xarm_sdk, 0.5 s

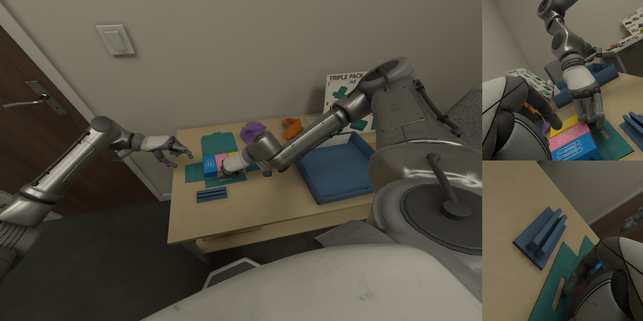R 496 -129 13, 24 -2 -97, 17 98 2, 26, tips 15 21 122, 17 80 124, 7 47 80, -11 43 72. L 578 47 97, -24 -46 -86, 12 86 -49, 43, tips 12 -11 131, 16 -92 132, 7 -47 80, -11 -43 71. Base. Camera 127 -28 589, 59 -23 -78, -36 -93 0
right.set_servo_cartesian([496.0, -129.1, 13.0, 178.6, 13.7, 169.8])
right.set_gripper_position(217)
right.move_thumb(14.8, 20.8, 121.9)
right.move_index(16.7, 80.3, 123.6)
right.move_middle(7.0, 46.6, 80.5)
right.move_ring(-10.7, 43.5, 71.9)
left.set_servo_cartesian([577.9, 46.7, 97.5, -150.1, -8.9, 167.0])
left.set_gripper_position(349)
left.move_thumb(12.3, -10.7, 131.3)
left.move_index(16.4, -91.8, 132.1)
left.move_middle(6.8, -47.1, 79.9)
left.move_ring(-10.8, -43.3, 71.3)
base.move(0.0, 0.0, 0.0)

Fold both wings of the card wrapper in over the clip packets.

right.set_servo_cartesian([511.4, -131.9, 13.4, 178.6, 13.7, 169.8])
right.set_gripper_position(219)
right.move_thumb(14.7, 21.4, 122.6)
right.move_index(16.5, 80.3, 122.9)
right.move_middle(6.9, 46.5, 80.5)
right.move_ring(-10.9, 43.5, 72.2)
left.set_servo_cartesian([577.9, 46.8, 97.5, -150.1, -8.9, 167.0])
left.set_gripper_position(348)
left.move_thumb(12.2, -10.6, 131.2)
left.move_index(16.3, -91.8, 132.0)
left.move_middle(6.8, -47.1, 80.0)
left.move_ring(-10.8, -43.3, 71.4)
base.move(-0.1, 0.1, 0.0)
